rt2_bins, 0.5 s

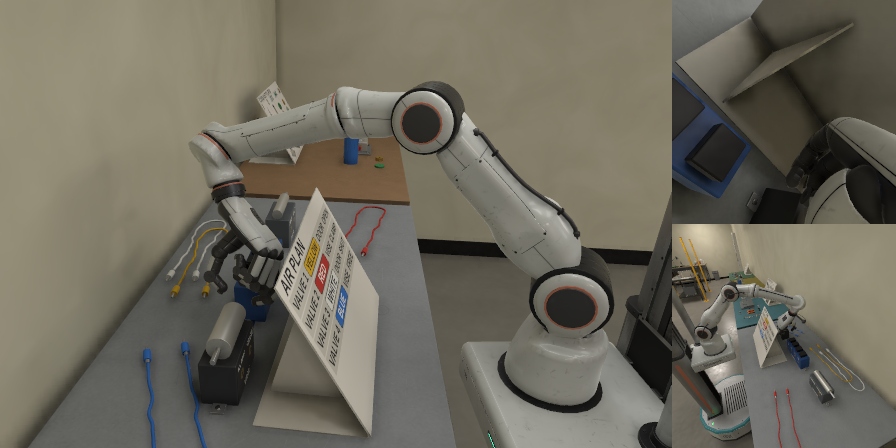R 617 -168 960, 34 34 -88, -93 25 -26, 31, tips 22 30 159, 23 103 160, 9 62 105, -14 57 94, -31 56 85. Base. Camera 479 699 1509, -5 -91 -41, -100 4 3

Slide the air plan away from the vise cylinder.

0 120 134 106 133 136 151 197 128 128 128 128 128 128 128 128 128 128 128 128 128 128 128 128 128 128
